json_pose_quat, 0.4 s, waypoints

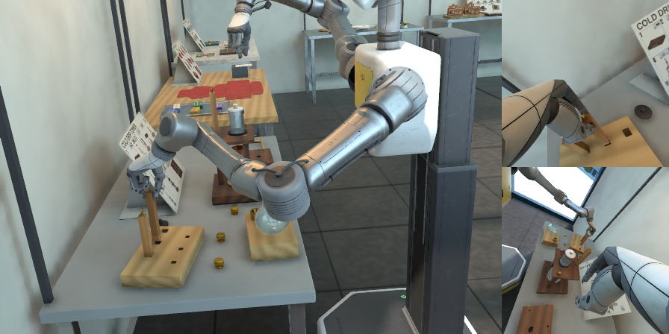R 462 -478 464, 0 0 -100, 45 89 0, 18, tips 15 27 134, 17 75 135, 7 47 80, -11 44 71. L 748 145 190, 2 -17 -99, -99 10 -4, 5, tips 16 -34 134, 18 -64 135, 7 -47 72, -11 -44 64. Base. Camera 456 1425 727, 1 -94 -35, -100 2 -7
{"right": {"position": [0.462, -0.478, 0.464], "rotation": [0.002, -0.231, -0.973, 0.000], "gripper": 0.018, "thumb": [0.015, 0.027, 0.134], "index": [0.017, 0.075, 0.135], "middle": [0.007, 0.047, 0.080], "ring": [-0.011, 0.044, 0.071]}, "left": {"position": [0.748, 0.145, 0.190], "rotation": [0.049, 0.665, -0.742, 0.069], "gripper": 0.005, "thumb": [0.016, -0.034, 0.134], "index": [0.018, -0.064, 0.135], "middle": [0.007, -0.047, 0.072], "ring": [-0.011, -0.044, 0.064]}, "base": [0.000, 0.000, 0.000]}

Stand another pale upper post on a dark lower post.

{"right": {"thumb": [0.014, 0.027, 0.134], "index": [0.016, 0.075, 0.135], "ring": [-0.011, 0.043, 0.071]}, "left": {"position": [0.748, 0.145, 0.199], "rotation": [0.050, 0.665, -0.742, 0.068], "gripper": 0.000, "thumb": [0.019, -0.061, 0.124], "index": [0.022, -0.037, 0.123], "middle": [0.007, -0.048, 0.068], "ring": [-0.011, -0.045, 0.061]}}
